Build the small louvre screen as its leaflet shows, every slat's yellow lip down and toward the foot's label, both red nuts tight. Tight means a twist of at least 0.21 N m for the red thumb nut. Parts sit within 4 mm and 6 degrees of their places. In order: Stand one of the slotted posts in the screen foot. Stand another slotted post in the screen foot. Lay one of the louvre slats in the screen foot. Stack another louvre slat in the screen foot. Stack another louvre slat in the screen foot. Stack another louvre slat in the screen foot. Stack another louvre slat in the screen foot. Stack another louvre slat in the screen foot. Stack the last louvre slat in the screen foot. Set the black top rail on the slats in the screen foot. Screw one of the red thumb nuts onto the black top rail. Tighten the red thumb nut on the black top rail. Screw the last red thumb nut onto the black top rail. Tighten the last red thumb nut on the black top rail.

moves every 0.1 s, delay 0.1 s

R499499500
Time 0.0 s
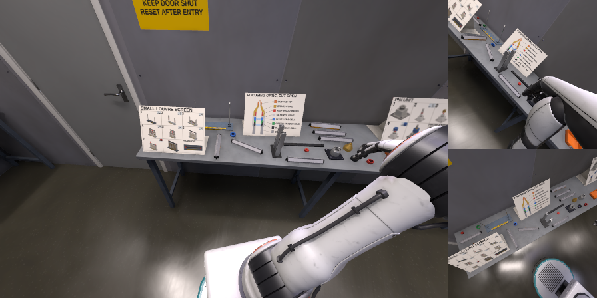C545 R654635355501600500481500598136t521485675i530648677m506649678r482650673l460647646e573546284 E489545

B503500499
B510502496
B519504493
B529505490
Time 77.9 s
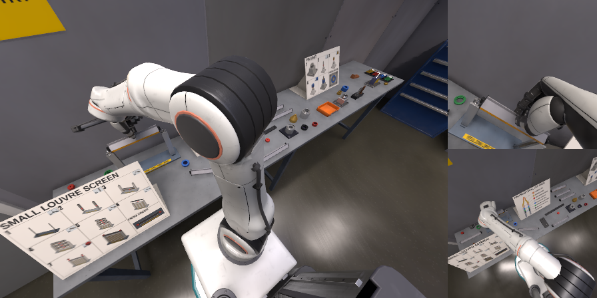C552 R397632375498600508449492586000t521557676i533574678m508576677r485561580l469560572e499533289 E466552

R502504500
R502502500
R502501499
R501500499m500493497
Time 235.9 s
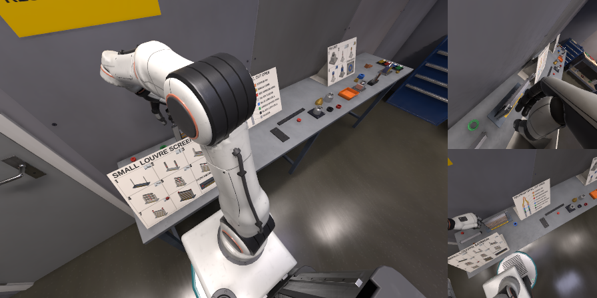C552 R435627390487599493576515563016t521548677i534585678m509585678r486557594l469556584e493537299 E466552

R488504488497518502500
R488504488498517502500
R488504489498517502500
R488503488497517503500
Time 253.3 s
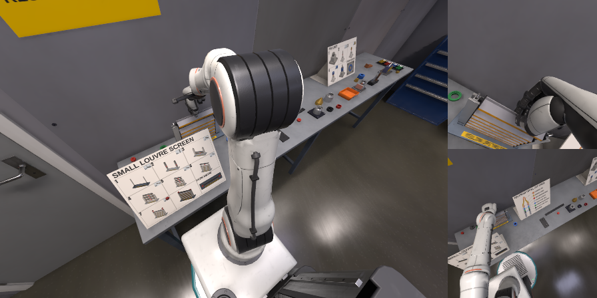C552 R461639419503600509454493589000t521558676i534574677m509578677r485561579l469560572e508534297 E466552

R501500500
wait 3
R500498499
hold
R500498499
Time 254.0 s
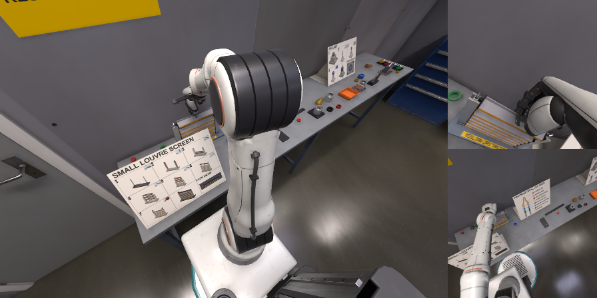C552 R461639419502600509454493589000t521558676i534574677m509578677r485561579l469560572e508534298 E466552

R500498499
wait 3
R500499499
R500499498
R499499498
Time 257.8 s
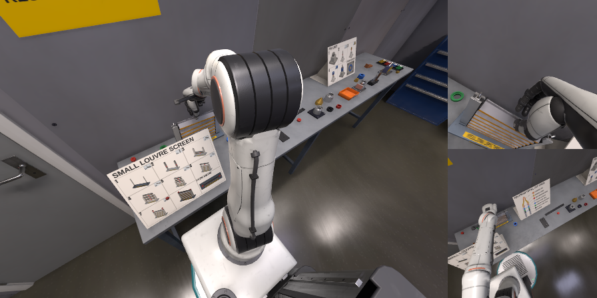C552 R460641419498600508451492587016t521548677i534585678m509585678r486557594l470555584e509534299 E466552

R503504500499497503500
R503504500499497503500
R503503500499497504500
R503502500499498503500
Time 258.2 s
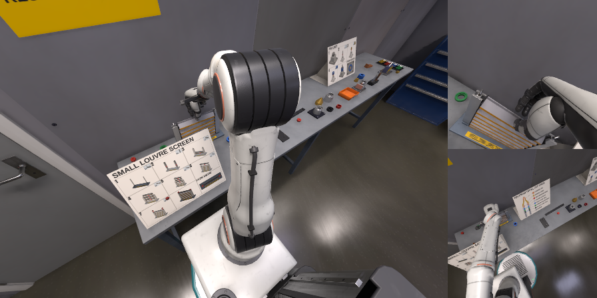C552 R461643419494600506448491585016t521548677i534585678m509585678r486557594l470555584e509534301 E466552

R502501500499499502500
R501500500
R501500500
hold
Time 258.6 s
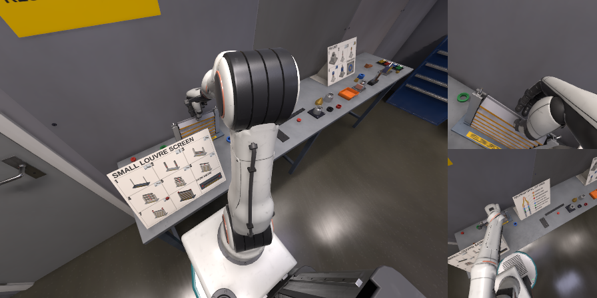C552 R462643420491599505446491584016t521548677i534585678m509585678r486557594l470555584e509535302 E466552

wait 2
Rt500506500i500495500m500495500
hold
Rt500506500i500494500m500495500
Rt500505500i500494500m500495500
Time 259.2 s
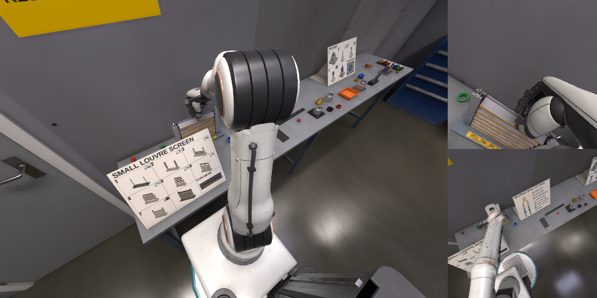C552 R462643420491599505446491584006t521553677i534580678m509580678r486557594l470555584e509535302 E466552

Rt500505500i500494500m500495500
Rt500505500m500495500
Rt501507497i499497498m500498498r500500499l500500499
Rt501515494i498494497m499495497r500500496l500501497
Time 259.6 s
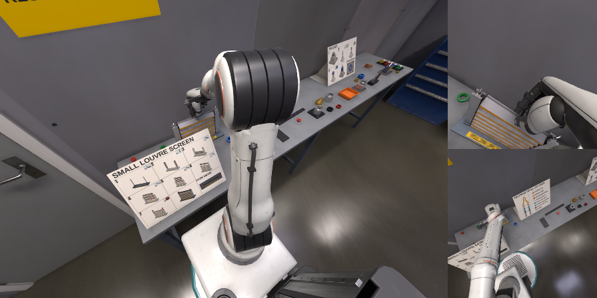C552 R462643420491599505446491584000t521556678i534576679m509576679r486557594l470555584e509535302 E466552

Rt502521491i497491496m499492495l501501496
Rt502519493r500500496l501501496
Ri498490496r500500496l501501496
Rr500500496
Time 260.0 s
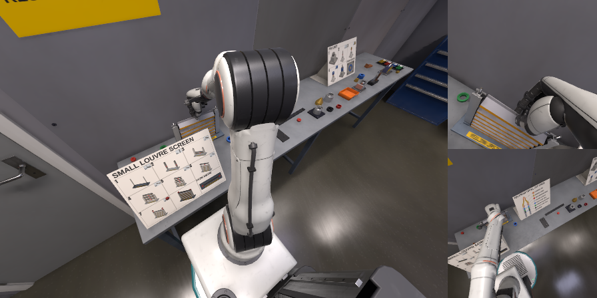C552 R462644420491599505446491584000t521558676i533576678m509577677r486557589l470556580e509535302 E466552

Rr500501496l500501497
Rm499491496r500501496l500501497
hold
Rr500501496l500501497
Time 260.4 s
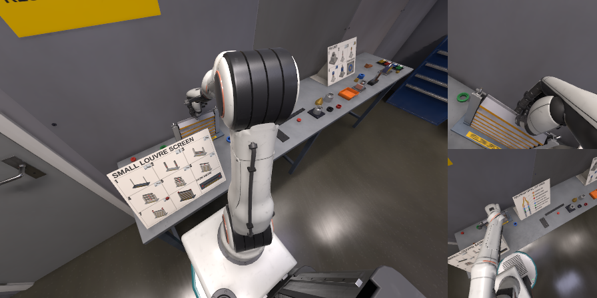C552 R462644420491599505446491584000t521558676i534575678m509576677r486557584l470558576e509535302 E466552

hold
R500497499501500500500
R499496498r499502499l500501499
R499494497501500499500
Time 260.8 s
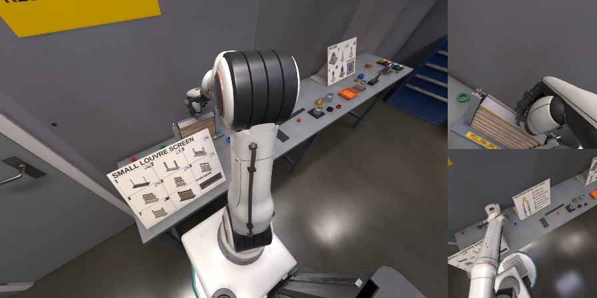C552 R462643420491599506446490584000t521558676i534575678m509576677r486558581l469559573e509535302 E466552

R499493498502500498500
R499492498r500502499
R500493499502500499500
R500493499
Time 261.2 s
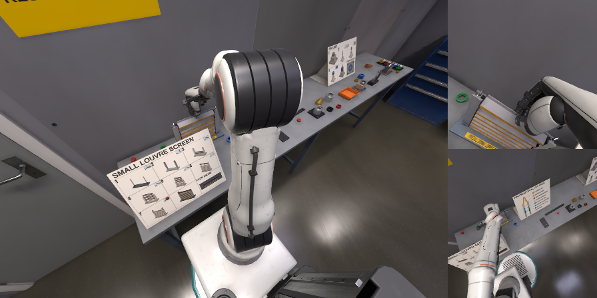C552 R461641419492599508446490583000t521558676i534575678m509576678r486560580l469560572e510534300 E466552

R500494498501500499500
R500494499501500499500
R500496498501500499500
R501497499
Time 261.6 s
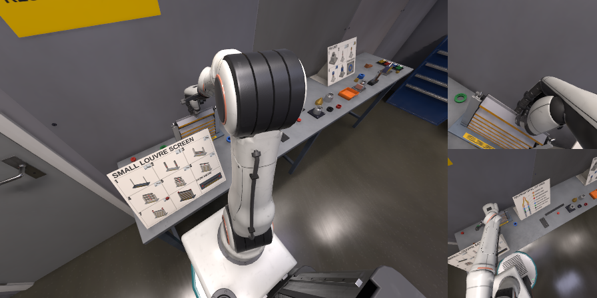C552 R461638419494599510446489583000t521558676i534575678m509576678r486561580l469560572e510534298 E466552

R501498499
hold
hold
R500500499
R500500499500500499500
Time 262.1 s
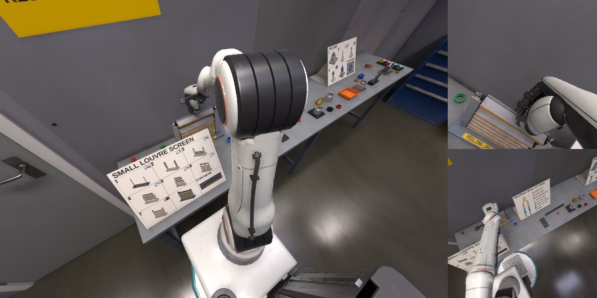C552 R461638419494599510446488583000t521558676i534575678m509576678r486561580l469560572e510534297 E466552

R499500499
R499500499501501499500
hold
R500500498
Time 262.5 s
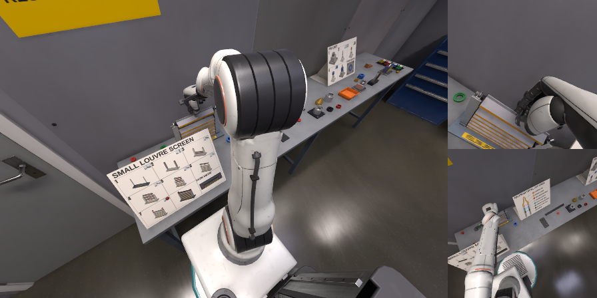C552 R461639419496599511446489584000t521558676i534575678m509576678r486561580l469560572e510534297 E466552

hold
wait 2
Rt501509497i499495498m500495498
R499499498t501500500i500499500m500499500
Rt500499500i500501500m500501500
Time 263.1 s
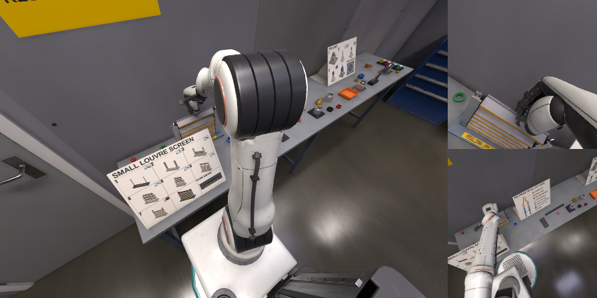C552 R461639419496599511446489584000t521558676i534575678m509576678r486561580l469560572e509534297 E466552

Rt500499500i500502500m500502500
Rt500499500i500503500m500503500
Rt500498500i500503500m500503500
Rt501493500i500507500m500506500r500500504l500500503
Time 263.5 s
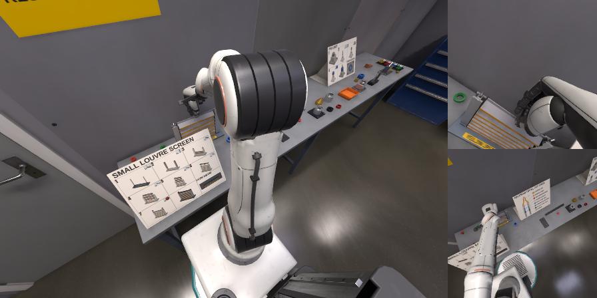C552 R460639419496599511446489584001t521555676i534578678m509579678r486561580l469560572e510534297 E466552

Rr500499506l501497507
Rr500497510l502495506
Rt500498500r500498505l501498506
Ri500501500m500501500r500500503l500501504
